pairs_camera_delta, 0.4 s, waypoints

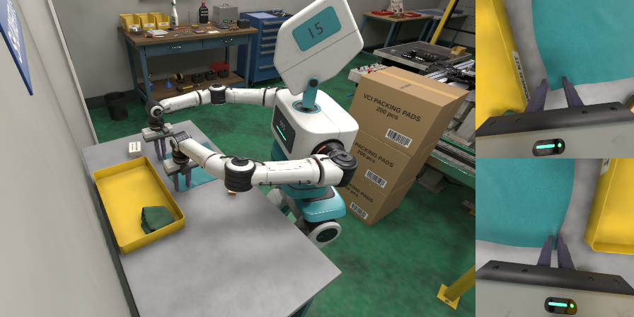R -368 -7 1266, -6 78 62, -85 29 -44, 13. L -237 119 1118, -12 70 70, 85 -29 44, 39. Base. Camera 1636, 6 -78 -62

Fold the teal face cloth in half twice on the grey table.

R: position x=+7 y=+0 z=+6 rotation rx=+0.3 ry=+0.1 rz=-0.1 grip=-7 | L: position x=+7 y=+0 z=+4 rotation rx=-0.4 ry=+0.2 rz=-0.3 grip=-39 | base forward=+0 left=+0 turn_left=+0.0
